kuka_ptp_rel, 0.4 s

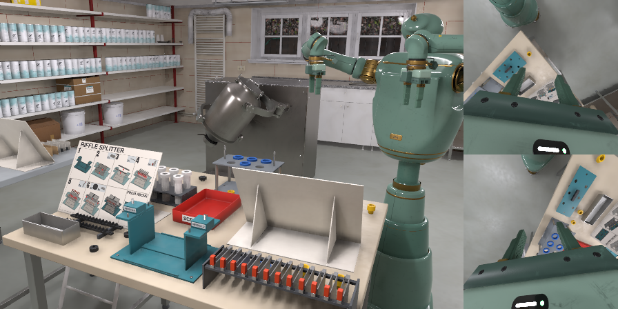R joints 118 56 -99 109 -112 121 -143, 401 -272 456, 0 1 -100, 42 91 0, 62. L joints 124 44 -105 109 150 -110 72, 399 199 459, -1 0 -100, 42 91 0, 60. Torso joints 509. Base. Camera 1762 978 663, -56 -78 -27, -81 58 1

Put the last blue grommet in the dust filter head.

R: PTP_REL {A1 0.01, A2 0.09, A3 -0.01, A4 0.02, A5 -0.01, A6 0.00, A7 -0.06}
L: PTP_REL {A1 0.02, A2 -0.08, A3 0.00, A4 0.01, A5 0.02, A6 0.01, A7 0.06}
SET_base({forward -11.8, left 63.8, turn_left -12.01})
